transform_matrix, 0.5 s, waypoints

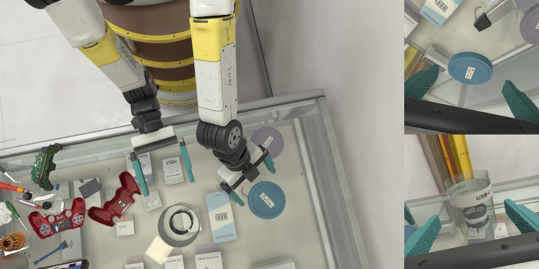R 738 -86 106, 98 10 -17, 10 -99 0, 110. L 781 138 75, 46 31 -83, -56 83 0, 110. Camera 767 5 974, -16 2 -99, 19 98 -1
right matrix: 0.173 0.102 0.980 0.738 0.018 -0.995 0.100 -0.086 0.985 0.000 -0.174 0.106; gripper: 0.110
left matrix: -0.690 -0.557 0.463 0.781 -0.460 0.831 0.314 0.138 -0.559 0.004 -0.829 0.075; gripper: 0.110

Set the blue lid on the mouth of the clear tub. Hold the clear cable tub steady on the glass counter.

right matrix: 0.173 0.102 0.980 0.810 0.018 -0.995 0.100 -0.079 0.985 0.000 -0.174 0.076
left matrix: -0.682 -0.564 0.466 0.808 -0.466 0.826 0.317 0.153 -0.564 -0.002 -0.826 0.025
